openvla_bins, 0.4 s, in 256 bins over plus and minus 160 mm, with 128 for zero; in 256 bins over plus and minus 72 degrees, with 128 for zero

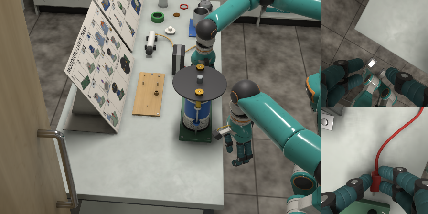R 152 -102 1686, -1 68 73, 98 -14 15, 7, tips 0 -11 145, 12 13 147, -12 12 147. L 212 136 1287, -1 72 69, -40 -64 66, 30, tips 0 24 145, 12 -23 146, -12 -23 146. Base. Camera 1140, 1 -72 -69

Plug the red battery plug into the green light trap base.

129 116 114 155 91 106 0 128 128 128 128 128 128 128 128 128 128 128 128 128 128 128 60 128 128 128 128 128 128 128 128 128 128 128 128
